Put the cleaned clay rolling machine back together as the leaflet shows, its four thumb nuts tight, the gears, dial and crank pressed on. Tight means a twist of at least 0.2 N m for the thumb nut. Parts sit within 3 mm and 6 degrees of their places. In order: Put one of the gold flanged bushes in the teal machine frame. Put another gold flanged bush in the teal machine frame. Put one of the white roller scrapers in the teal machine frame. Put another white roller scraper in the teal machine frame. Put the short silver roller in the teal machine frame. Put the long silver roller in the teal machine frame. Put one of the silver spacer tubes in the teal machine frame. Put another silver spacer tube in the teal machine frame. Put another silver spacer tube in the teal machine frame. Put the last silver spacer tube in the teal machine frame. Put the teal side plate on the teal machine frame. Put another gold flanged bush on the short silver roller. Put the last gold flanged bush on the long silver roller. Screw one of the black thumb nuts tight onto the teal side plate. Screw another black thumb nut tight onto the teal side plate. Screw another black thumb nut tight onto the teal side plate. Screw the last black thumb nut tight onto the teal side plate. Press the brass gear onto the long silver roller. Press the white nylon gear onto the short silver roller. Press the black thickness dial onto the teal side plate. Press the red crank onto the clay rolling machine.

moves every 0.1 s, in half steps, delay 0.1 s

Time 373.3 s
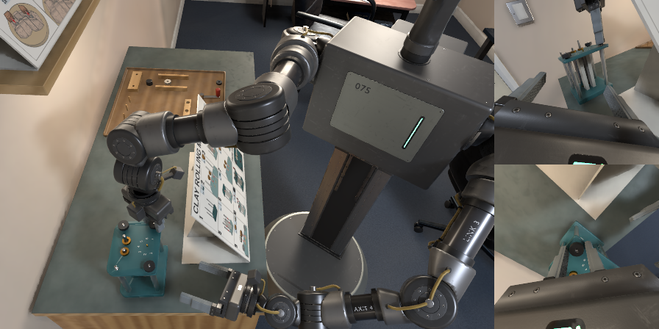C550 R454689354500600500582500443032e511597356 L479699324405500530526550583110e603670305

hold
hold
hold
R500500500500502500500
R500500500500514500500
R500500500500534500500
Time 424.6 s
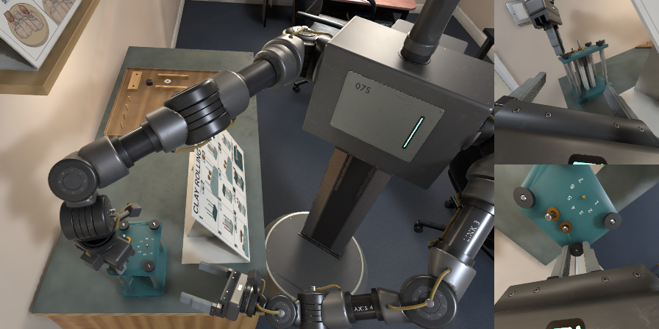C550 R437689326500600500589500454024e483607369 L479699324405500530526550583110e603670305

R500504500500592500500e502494501
R500504500500606500500e499500502
R498502499500610500500e497502501
R497502501500612500500e500500500
R497502501498610499500e500500500
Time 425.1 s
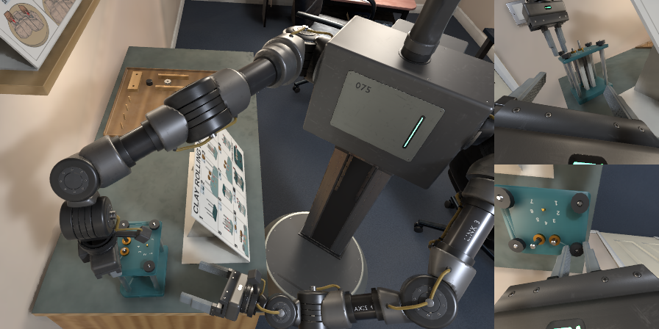C550 R437689326500600500525500403024e483606369 L479699324405500530526550583110e603670305

R499502502500612500500e500500500
R499502502500612500500e500500500
R499502502500612500500e500502500
R499502502500612500500e500502500
R499502502500612500500e500500500
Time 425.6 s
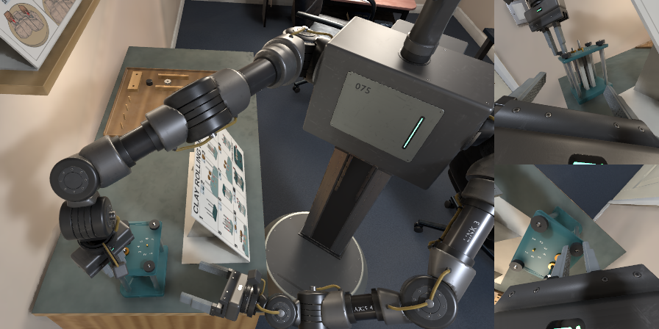C550 R437689326500600500433500426024e483605369 L479699324405500530526550583110e603671305

R499502502500608500500e501500498
R499502502500610500500e501500498
R499502502500610500500e501502498
R499502502500610500500e501504498
R501502503500608500500e501504498
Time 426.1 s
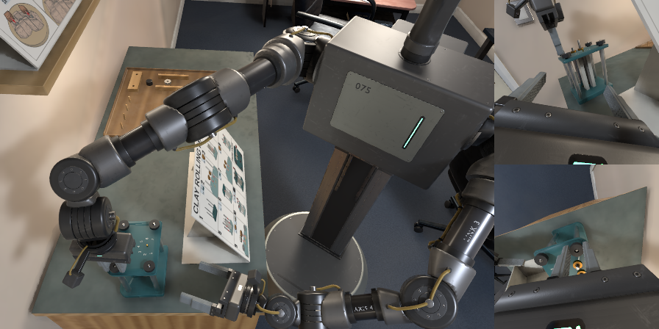C550 R437689326500600500401500514024e483605369 L479699324405500530526550583110e603670305

R501502503500610500500e501502498
R501502503500612500500e503500499
R501502503500610500500e503500499
R501502503500610500500e501500498
R501502503500610500500e500500500
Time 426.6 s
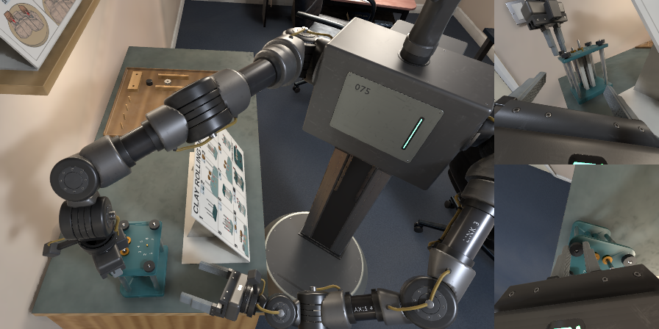C550 R437689326499600500457500590024e484606369 L479699324405500531526550583110e603671305

R502502501500610500500e500502500
R502502501498610499500e500502500
R502502501498612499500e500500500
R502502501500610500500
R500502500500610500500
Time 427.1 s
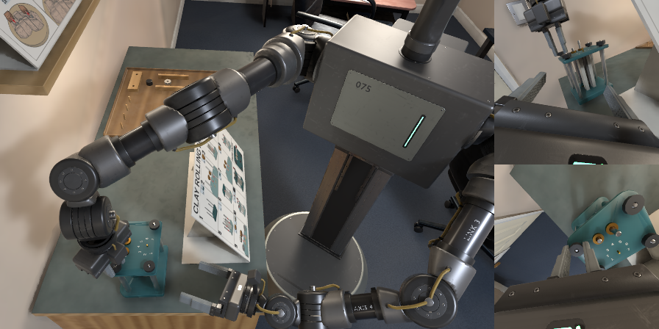C550 R437689326500600500552500586024e484605368 L479699324405500531526550583110e602670305

R500502500498608499500
R500502500498604499500
R500502500500582500500
R500502500500554500500
R500502500500524500500
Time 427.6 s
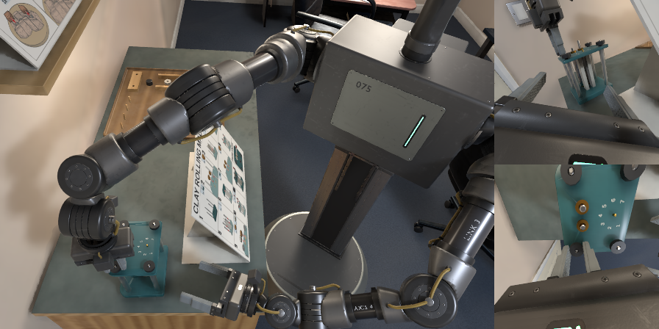C550 R437689326500600500598500518024e485600369 L479699324405500531526550583110e602670305

R500500500500508500500
hold
hold
R500502500500500500514
R500502500500500500508
R500500500
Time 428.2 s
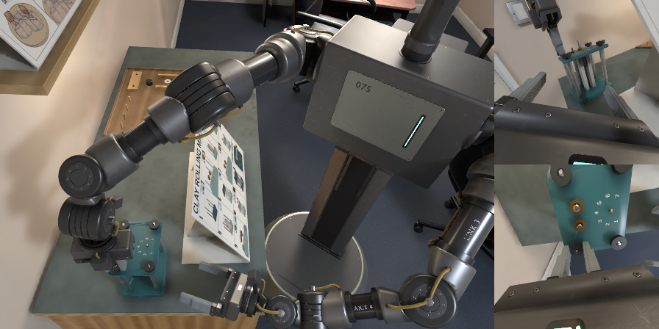C550 R437689326500600500599500511030e485599369 L479699324405500530526550583110e602670305

hold
hold
hold
R500500500500492500500
R500500500500478500500
R500500500500452500500
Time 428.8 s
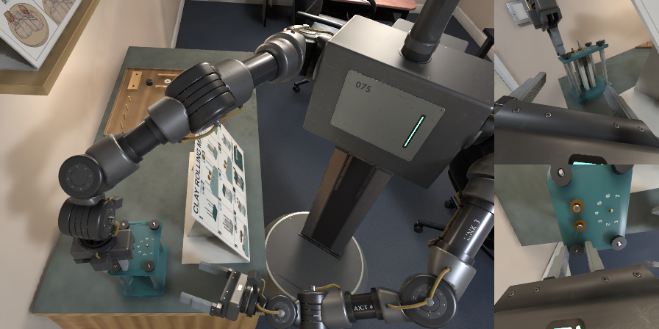C550 R437689326500600500599500513032e485599369 L479699324405500530526550583110e602670305

R500498500500420500500
R500500500500398500500
R500500500500392500500
R502500501500390500500e490534502
R500498500500390500500
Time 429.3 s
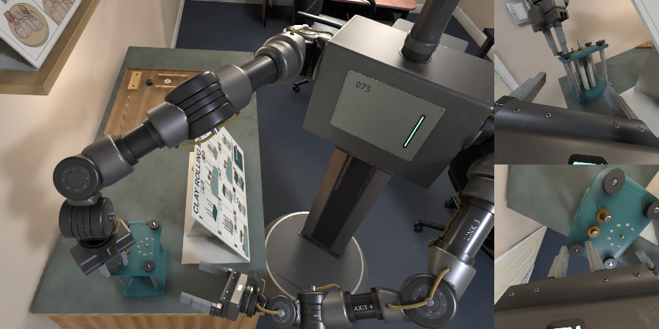C550 R437689326500600500567500574032e484603368 L479699324405500530526550583110e602670305

R501500503502390501500
R499502502500390500500e490518507
R502500501500390500500e494508504
R500500500500392500500e497502503 Le502502495
R500498500500390500500e500500500
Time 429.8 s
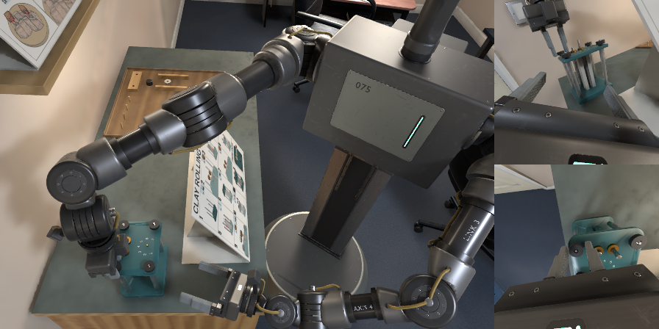C550 R437689326500600500476500597032e482610369 L479699324405500530526550583110e602670306

R502502501500390500500e499504502
R499496497500390500500e500496500 Le501496498
R502500501502390501500e500500500
R501502503500388500500e500504500
R498496499500390500500e503494499
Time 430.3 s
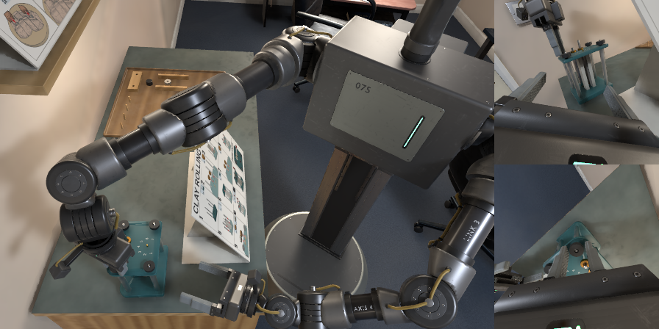C550 R437689326500600500406500534032e481610370 L479700324405500530526550583110e603670305

R502502501500390500500e503498499
R500498500500390500500e501498498 Le502498501
R501498498500390500500e500498500
R501502503500390500500e500502500
R500496500500390500500e500498500
